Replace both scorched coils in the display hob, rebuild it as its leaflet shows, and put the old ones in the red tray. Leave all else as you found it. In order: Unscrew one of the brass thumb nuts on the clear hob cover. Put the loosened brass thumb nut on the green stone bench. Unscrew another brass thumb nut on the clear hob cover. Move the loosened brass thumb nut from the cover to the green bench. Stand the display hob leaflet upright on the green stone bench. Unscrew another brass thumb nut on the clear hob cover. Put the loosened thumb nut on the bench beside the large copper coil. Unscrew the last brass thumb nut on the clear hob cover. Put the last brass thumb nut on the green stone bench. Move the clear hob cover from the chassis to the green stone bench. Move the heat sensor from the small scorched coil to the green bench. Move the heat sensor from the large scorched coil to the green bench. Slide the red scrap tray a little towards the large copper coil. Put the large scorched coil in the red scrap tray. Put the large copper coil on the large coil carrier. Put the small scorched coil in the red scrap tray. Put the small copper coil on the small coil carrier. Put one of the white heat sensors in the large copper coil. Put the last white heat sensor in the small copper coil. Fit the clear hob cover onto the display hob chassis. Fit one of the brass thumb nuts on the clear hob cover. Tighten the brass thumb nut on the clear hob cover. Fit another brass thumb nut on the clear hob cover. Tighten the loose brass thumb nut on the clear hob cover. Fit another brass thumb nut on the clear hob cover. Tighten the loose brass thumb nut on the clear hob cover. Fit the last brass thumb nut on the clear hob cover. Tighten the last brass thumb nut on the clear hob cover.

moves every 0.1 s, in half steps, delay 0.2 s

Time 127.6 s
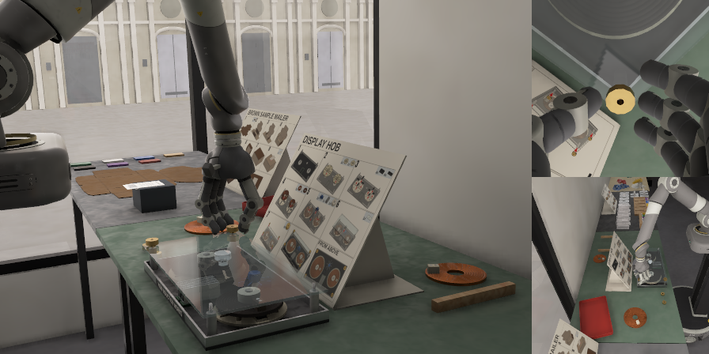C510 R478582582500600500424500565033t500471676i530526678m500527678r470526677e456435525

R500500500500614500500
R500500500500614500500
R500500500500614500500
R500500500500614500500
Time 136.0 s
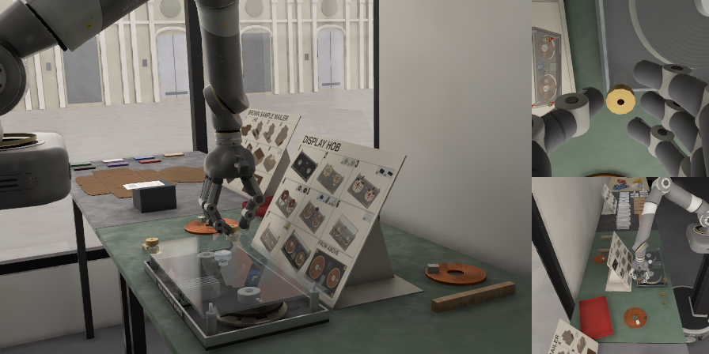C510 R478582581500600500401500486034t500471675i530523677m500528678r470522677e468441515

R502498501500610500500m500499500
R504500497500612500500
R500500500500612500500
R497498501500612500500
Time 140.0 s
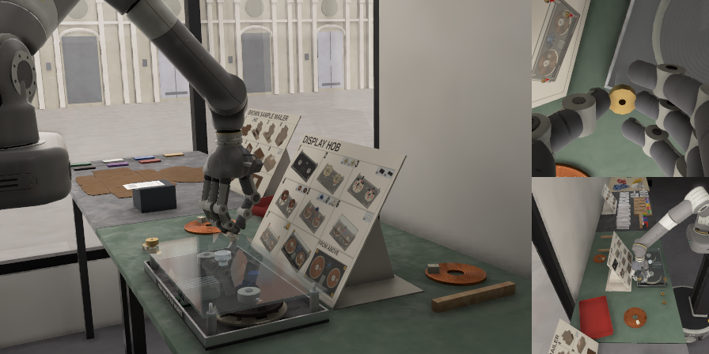C510 R478582582500600500423500436021t500479675i530513675m500523678r470511675e413442559

R497500496500388500500
R497500496500382500500r500499500
R498500495500382500500m500485496
R499500493500382500500t500516494
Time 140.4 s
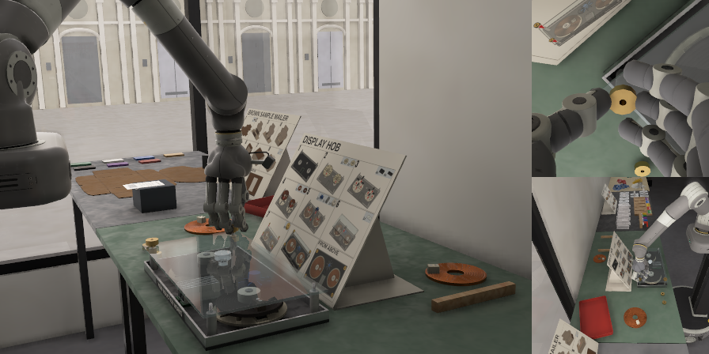C510 R478582582500600500489500401021t500479675i530511675m500523678r470510675e421437553

R501500494500382500500
R501500494500382500500
R503500495500382500500
R503500495500382500500
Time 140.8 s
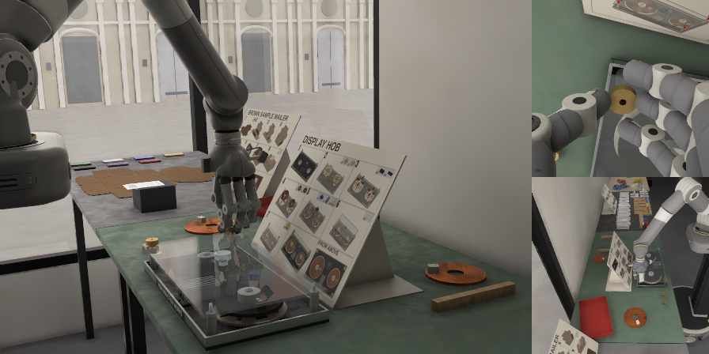C510 R477582582500600500571500429021t500479675i530511675m500523679r470509675e430434546

R504500495500384500500
R504500495500384500500
R505500498499382502500
R505500498499382502500t500515494
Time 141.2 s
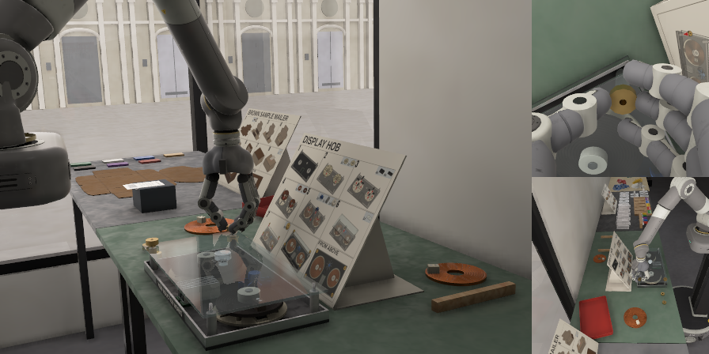C510 R477582582501600500599499511020t500480675i530511675m500523679r470509675e438432540

R505500498502382501500
R504500500502382501500t500514495i500501500r500501500
R505500503500382500500
R505502503500384500500
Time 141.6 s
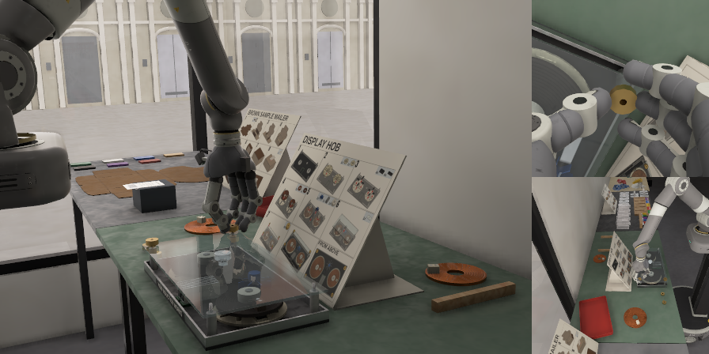C510 R477582581500600500553500585021t500480675i530511675m500524679r470509675e447432533

R503502504500382500500t500514495
R503500504500382500500
R501502503500384500500
R501502503500386500500
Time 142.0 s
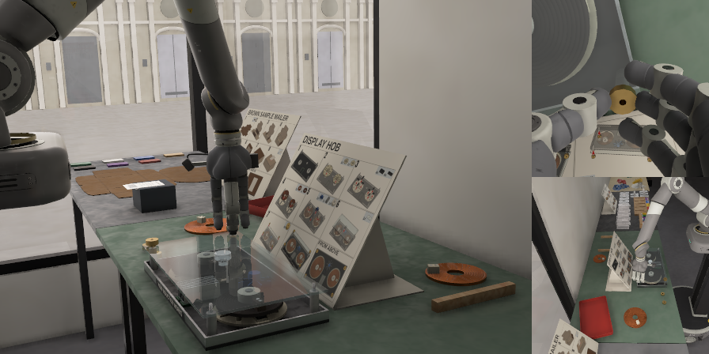C510 R478582581500600500467500595021t500479675i530512675m500523679r470510675e455434526

R499502502500388500500
R498502504500388500500
R496502503500390500500
R497502501500392500500e534520472
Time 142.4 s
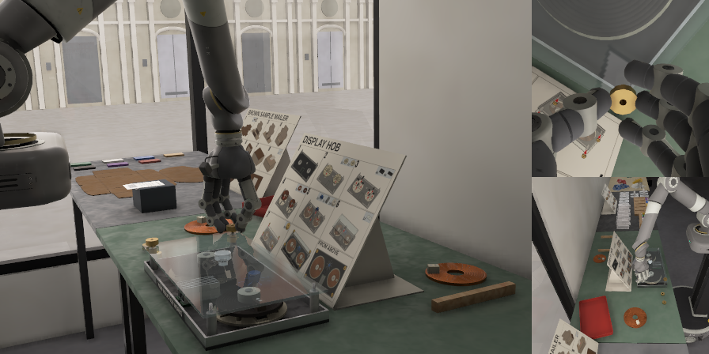C510 R478582581500600500404500527021t500479675i530512675m500523679r470510675e461437520

R497502501500392500500t500513495m500486495
R496502500500392500500e543536461
R496502498500406500500t500512495e554548449
R497502496500448500500i500501501r500501501
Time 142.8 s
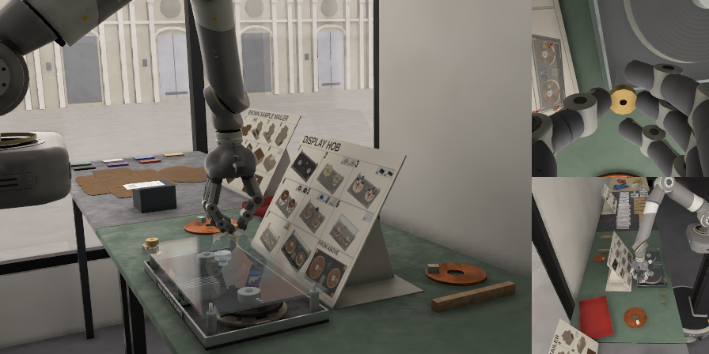C510 R478582582500600500410500457021t500479675i530512675m500523679r470510675e469442513

R496502498500484500500
Rt500513495m500485495
hold
R497500496
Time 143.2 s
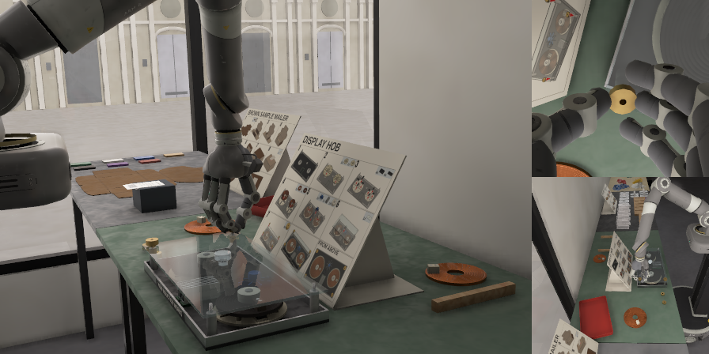C510 R478582582500600500422500437021t500479675i530513676m500523679r470511676e473446509

R497492496e504500493
R497482496
R498474499i500499500r500499500
R499470502500506500500
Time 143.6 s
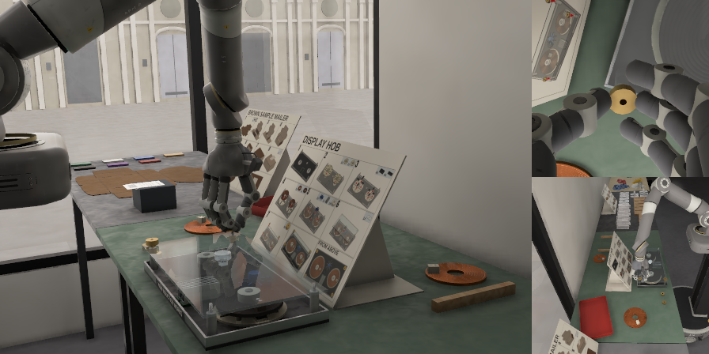C510 R478580581500600500422500437021t500480675i530513676m500524679r470511676e473445508

R496468509500526500500t500511497m500483495
R490476515500548500500e478478518
R484498523497570501500t500509497m500484495e456472554
R483516530497586501500t500508497i500501500m500486496r500501500e453482568
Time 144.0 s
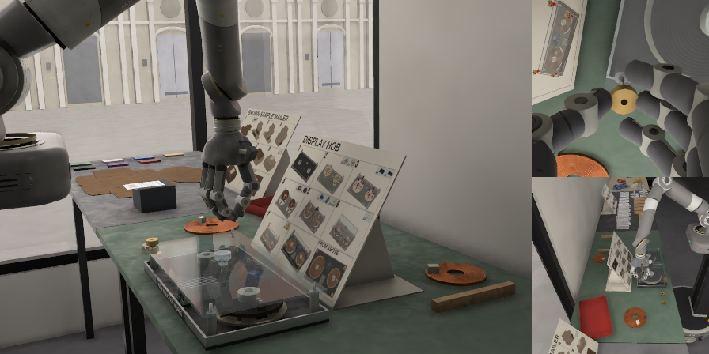C510 R477574583500600501411500454021t500481676i530512676m500525679r470510676e470440508

R482522533500592500500t500507498m500487496r500502501
R484524528501594498500t500505498i500502501r500503501
R483526525500594500500i500502501
R481526531500596500500t500504498m500488496
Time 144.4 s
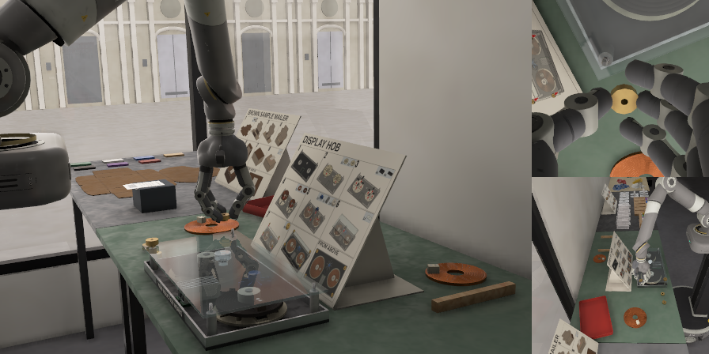C510 R472579590500600500405500530021t500480676i530514676m500525679r470512676e462439522

R480526532500598500500t500505498m500487496
R481526531500598500500t500507498m500487496
R481526531501598498500t500509497i500499500m500486496r500499500
R481528531500600500500t500510497
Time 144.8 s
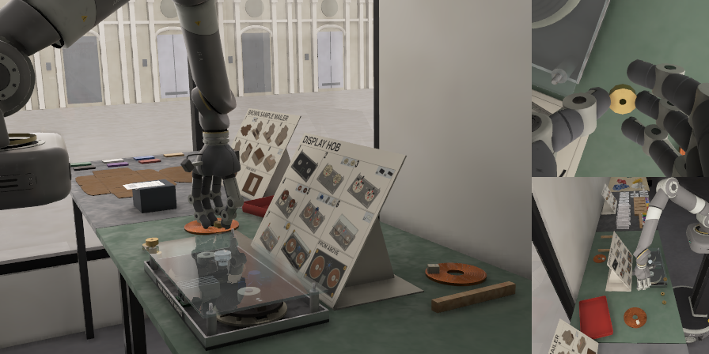C510 R469585597499600500443500582021t500479676i530514677m500523679r470513677e456442533

R481526531500596500500
R482526527500590500500t500509497
R487528522501572498500t500507498m500487496
R490532515501550498500i500501500m500488496
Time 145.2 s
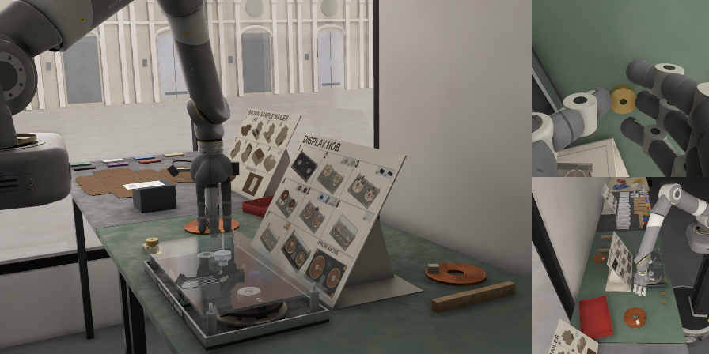C510 R464591603499600499514501599021t500479676i530514677m500524679r470512677e449445543

R494530508500528500500t500506498r500501500
R499524502500510500500t500506498
R501514498i500501500
Rm500487496
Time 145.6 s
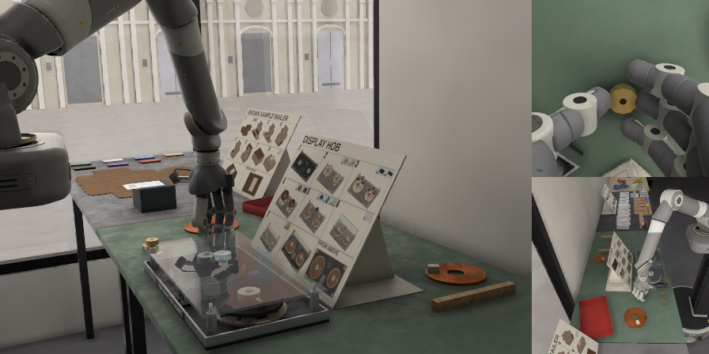C510 R463598606499600499538501592021t500479676i530514677m500524679r470513677e447450549

R498504499t500508498
R498504499500500500500t500509497i500499500m500487496r500499500
hold
R500500500
Rm500488497
Rm500487496
hold
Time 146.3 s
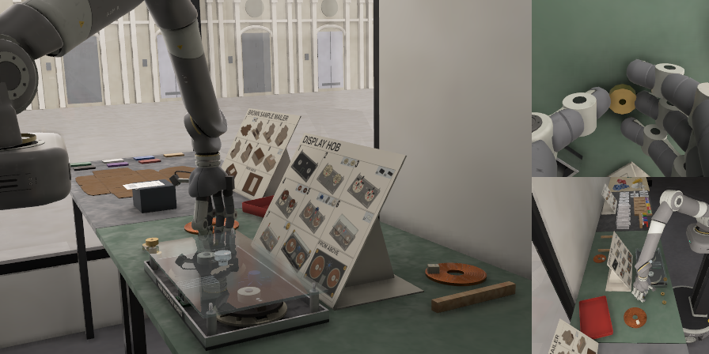C510 R463598606500600500538500592021t500479676i530514677m500523679r470512677e446450549

hold
Rt500504499m500493498
Rt500501500m500500501
Rt500498500i500502500m500501500r500502500
Rt500497500i500503500m500503500r500503500
Rt500496499i500505500m500504499r500505500
Rt500493500i500510501m500508500r500512501
Rt500493499i500511501m500509499r500512501
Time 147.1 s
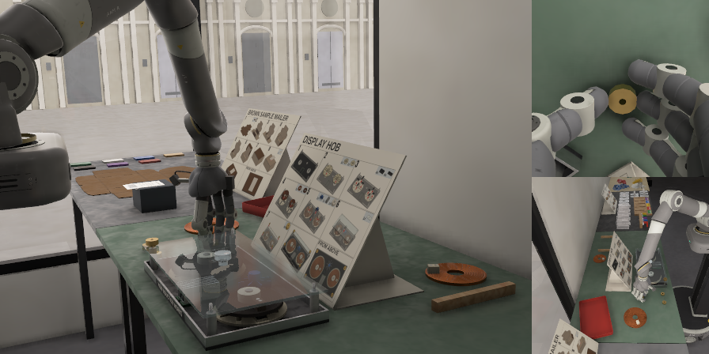C510 R463598606500600500538500592028t500475676i530518677m500527678r470516677e446450549

Rt500495500r500510501
hold
Ri500502500m500497500
R500492500m500495500
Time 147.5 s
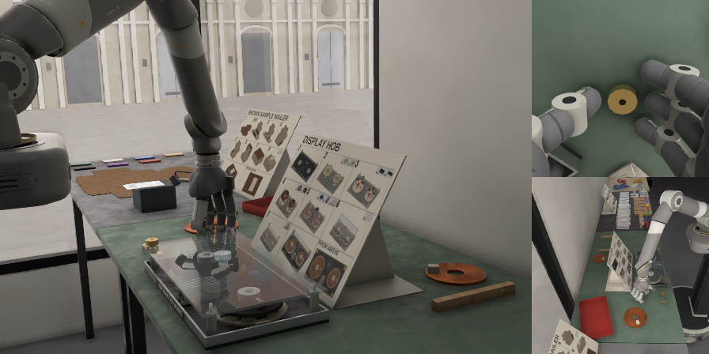C510 R463598606500600500538501592041t500469676i530527678m500534678r470527678e446450549

R498476499m500495500r500501500
R495460493500516500500
R490446484500540500500
R485446475500564500500
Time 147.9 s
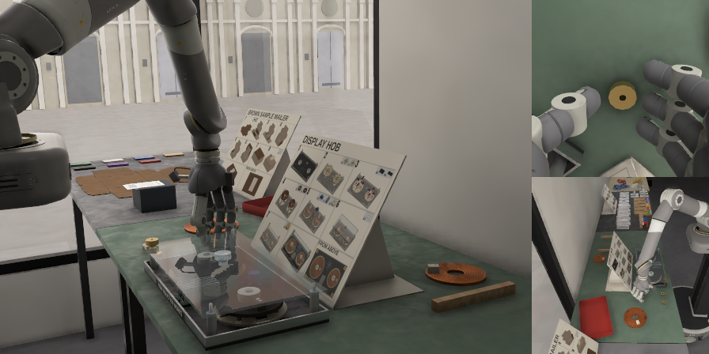C510 R463593605500600500543500590037t500469676i530528678m500529678r470528678e445446547

R482458469500586500500
R477472464500600500500
R476480462499604502500
R476482462499604502500
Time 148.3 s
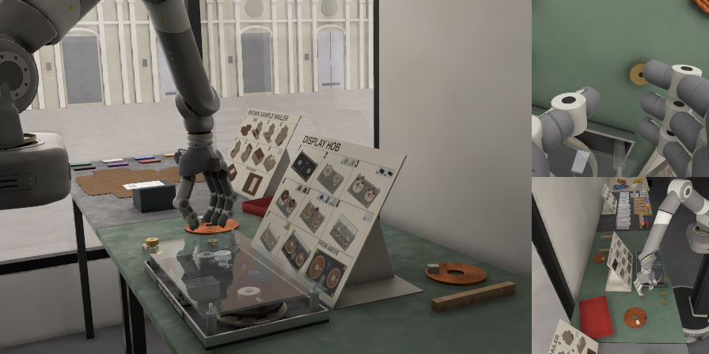C510 R459583599500600501588500548036t500469676i530528678m500529678r470528678e435435544

R476482462498602499500
R476482464498602499500
R476482464500604500500
R476482462499604502500
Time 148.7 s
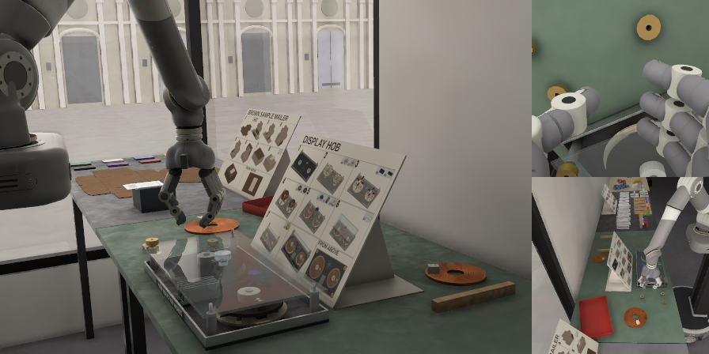C510 R453579590500600500596500471036t500469676i530528678m500529678r470528678e424428543

R476482462497602501500
R476482462498602499500
R476482464498602499500
R478482463498602499500
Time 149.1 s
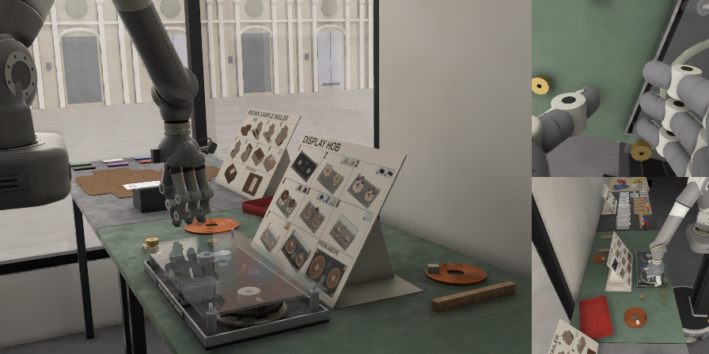C510 R448575582500600500545500411036t500469676i530528678m500529678r470528678e413423542

R478484463498602499500
R476482464500602500500
R476482462500602500500
R476484462497602501500e452488488
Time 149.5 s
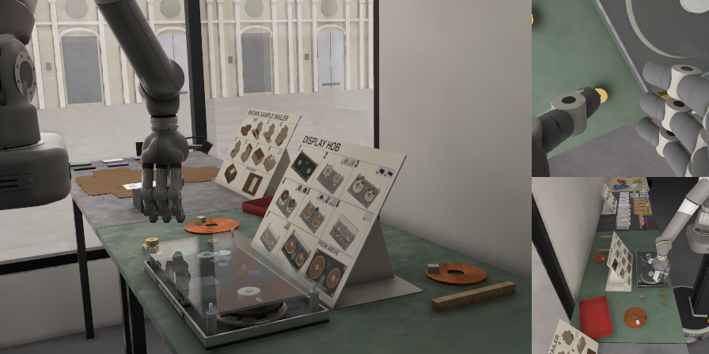C510 R443571574500600501467501406036t500469676i530528678m500529678r470528678e401419540

R477484464497600501500
R479492465498592499500e445500498
R481502471498578499500e432518516
R486514480500558500500e436532531
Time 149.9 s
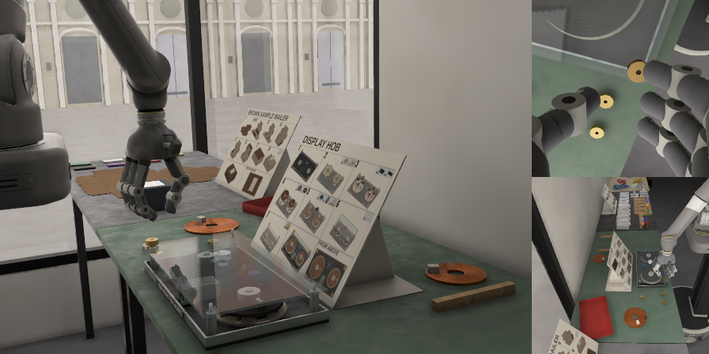C510 R438568566500600500411500455036t500469676i530528678m500529678r470528678e390417537

R492524489500534500500e454538535
R499524493500514500500e477530529
R502512496500504500500e494514513
hold
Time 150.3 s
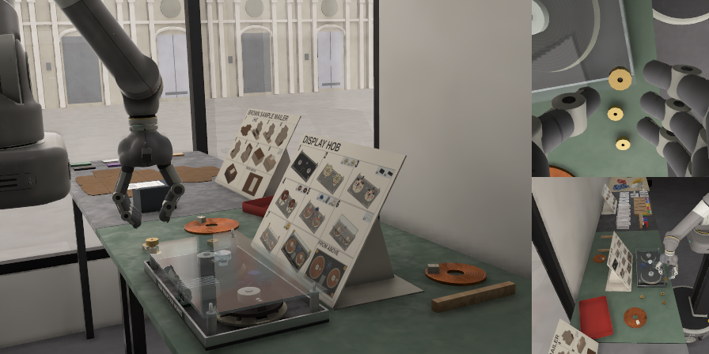C510 R436572563500600500401500484036t500469676i530528678m500529678r470528678e379424544

hold
R498514499e492516516
R497530501e487534531
R499534502e497532530
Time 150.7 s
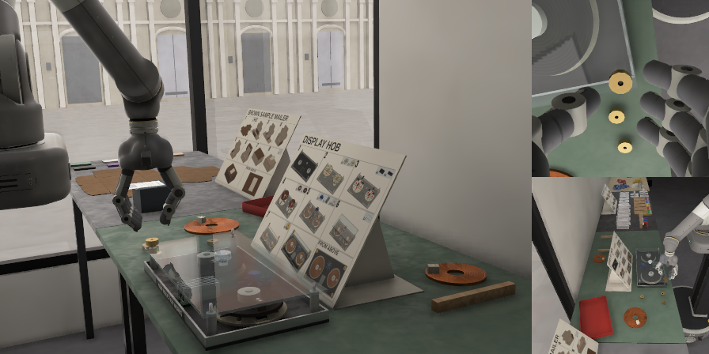C510 R436574562500600500401500484036t500469676i530528678m500529678r470528678e378426545

R500532500500500500500
R501526498
R500520500
R500512500500500500500
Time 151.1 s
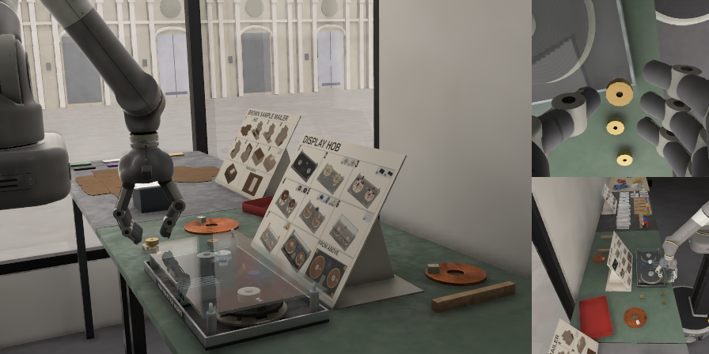C510 R436581563500600500401500484036t500469676i530528678m500529678r470528678e379432551

hold
hold
hold
Rt500509499i500492500m500492500r500492500
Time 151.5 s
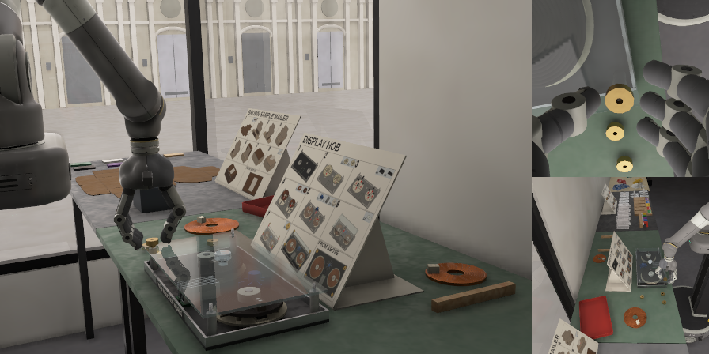C510 R436583563500600500401500484036t500469676i530528678m500529678r470528678e379433552

Rt500512499i500489500m500489500r500489500
Rt500502499i500500501m500500501r500499500
Rt500507498i500498499m500498499r500498499
Rt500513495i500496498m500495498r500496498
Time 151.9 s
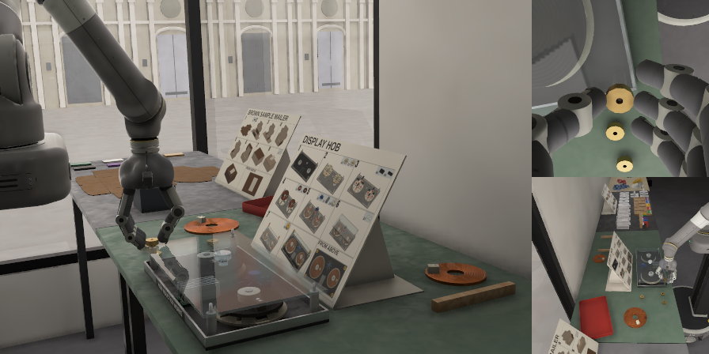C510 R436582563500600500401500484024t500476676i530521678m500522678r470521678e379433552

Rt500518493i500492497m500491497r500492497
hold
Rt500516494i500495499m500490497r500495499
R496500500500474500500t500514495m500489497
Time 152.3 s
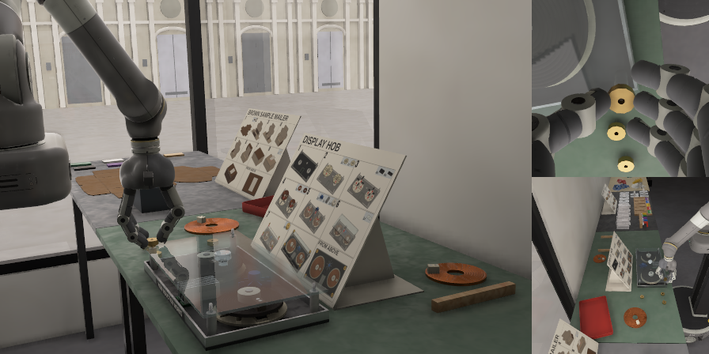C510 R436583563500600500401500484020t500480674i530516676m500523678r470516675e379433552

R496500500499430502500t500514495m500488497
R496500500499400502500t500514495i500498500r500498500
R496500498500388500500t500515495m500487496
R495500497502388501500i500498500r500498500
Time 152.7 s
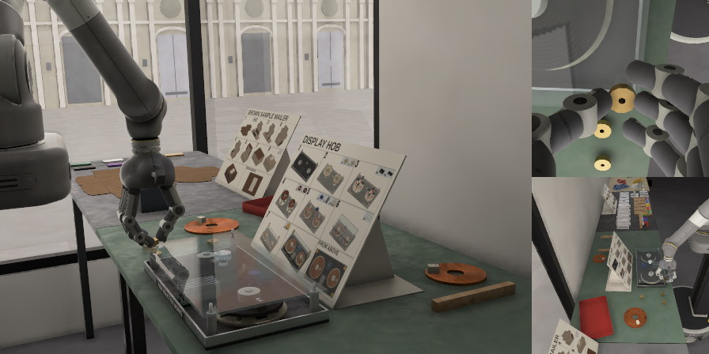C510 R436582563500600499418500442019t500481674i530513675m500523678r470513675e385429550

R495500497499388502500m500486496
R495500496499388502500t500516494m500485496
R495500496499390502500i500499500r500499500
R498500495499390502500t500515494
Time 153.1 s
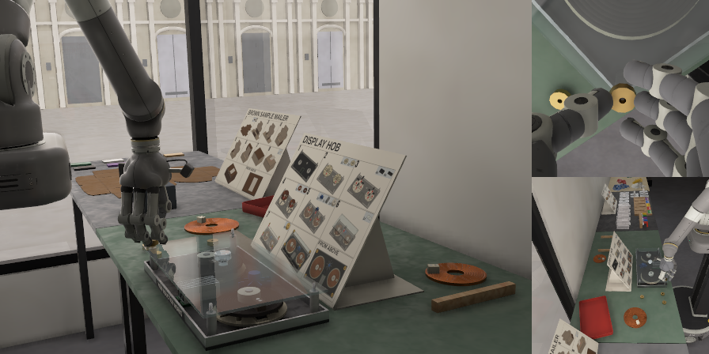C510 R436582563500600500490500400019t500481675i530511675m500523678r470511675e396424546

R498502495499388502500t500512495m500486495
R498502495500388500500t500509497i500502501m500488496r500502501
R501502494500390500500t500505499i500504502m500490497r500504502
R501502494499388502500t500501500i500506502m500492498r500506502
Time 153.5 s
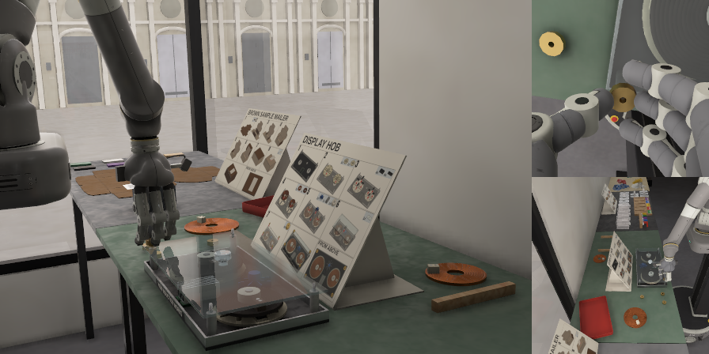C510 R435582563500600500568500427018t500481675i530511675m500523679r470511675e406421541

R502502496499388502500
R502502496500390500500
R501502498500390500500t500504499
R501502498500388500500
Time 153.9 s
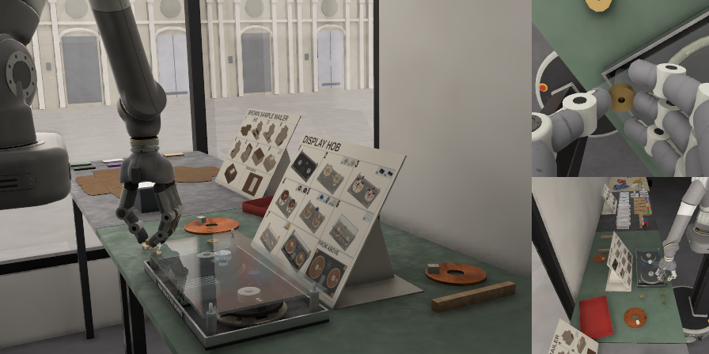C510 R435582563500600500600500503020t500479676i530516677m500522679r470516677e414420537

R501502498499388502500
R501502498499388502500
R501502498500390500500
R501502498502390501500
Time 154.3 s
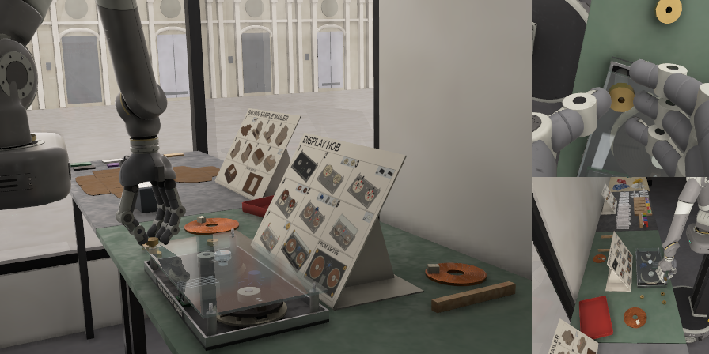C510 R435582563500600499563501577020t500479676i530517677m500522679r470517677e421419534

R502502501502388501500
R502502501500388500500
R500502500500390500500
R500502500500390500500
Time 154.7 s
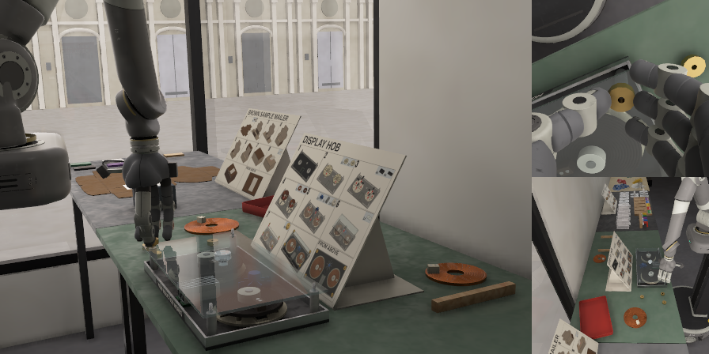C510 R436582563500600500484500599020t500479676i530517677m500522679r470517677e428420531

R500502500500388500500
R499502502499388502500
R499502502499388502500
R500502500502388501500
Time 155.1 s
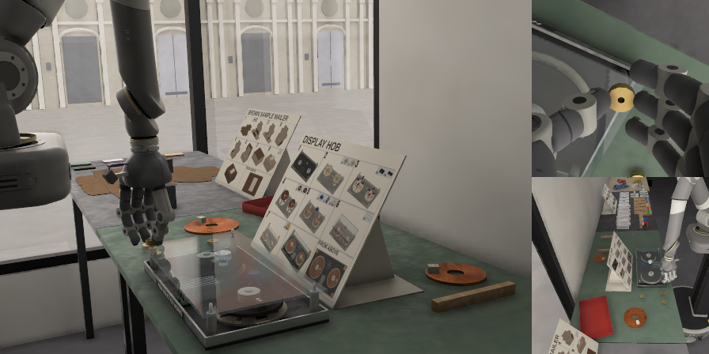C510 R436582563500600499410500544020t500479676i530517677m500522679r470517677e435421527

R498502499502388501500
R497502501499390502500
R499504502499390502500
R498504499502414501500
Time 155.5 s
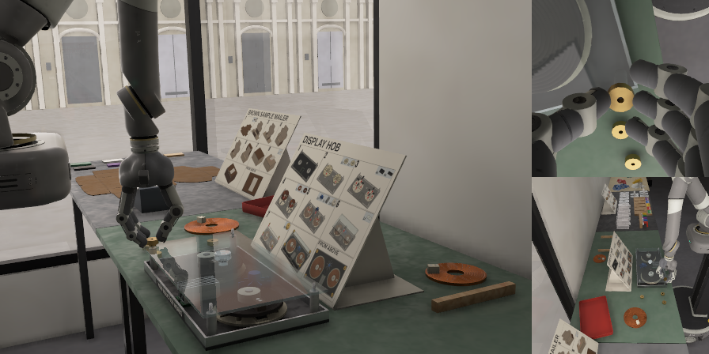C510 R436582563500600499408500462020t500479676i530517677m500522679r470517677e443423523

R498502499502458501500
hold
hold
R500500500500500500500
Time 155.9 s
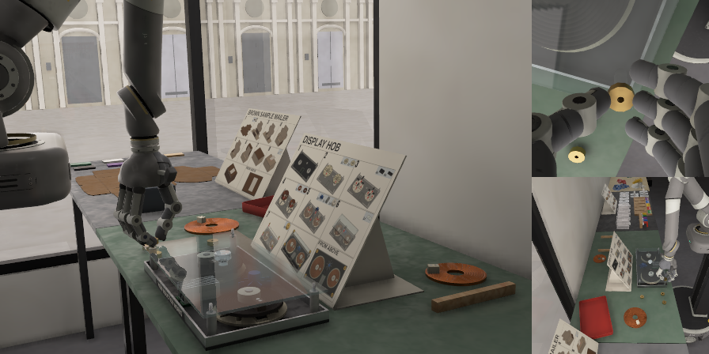C510 R436582563500600500423500437020t500479676i530517677m500522679r470517677e446424521

hold
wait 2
R498502499t500503499m500494498
R498502499499502502500t500501500m500498499
R498502499t500499500m500501500
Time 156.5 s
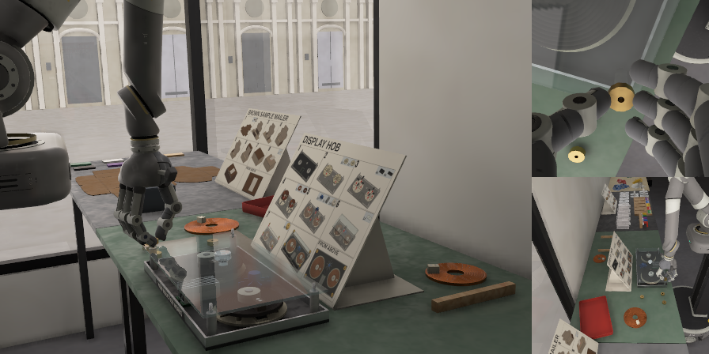C510 R436582563500600500423500437020t500479676i530517677m500522679r470517677e446424521

R498502499500506500500t500498500i500502500m500502500r500502500
R498502499500518500500t500497500i500504500m500503500r500504500
R498502499500532500500t500496500i500505500m500504500r500505500
R500502500500556500500t500494500i500507501m500504500r500507501
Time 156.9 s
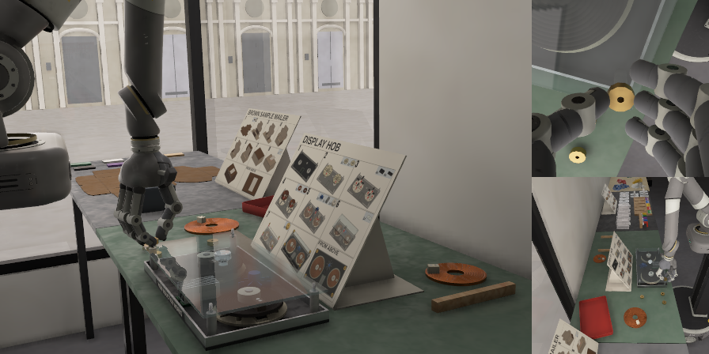C510 R436582563500600500420500440023t500477676i530518677m500523679r470518677e446424521

R500500500498580499500t500494500i500506501m500502500r500506501
R499498502498596499500t500497500
R500500500500604500500m500500499
R501500498500606500500
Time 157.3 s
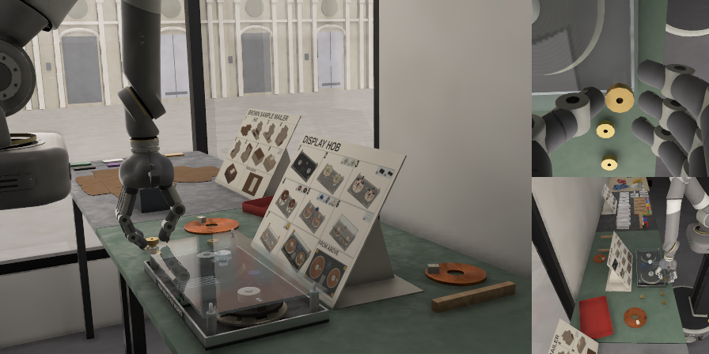C510 R435582563500600499401500486033t500471676i530525678m500527679r470525678e441422524

R500500500500608500500i500501500r500501500
R499500502500608500500
R500500500500608500500
R501500498500608500500m500499500
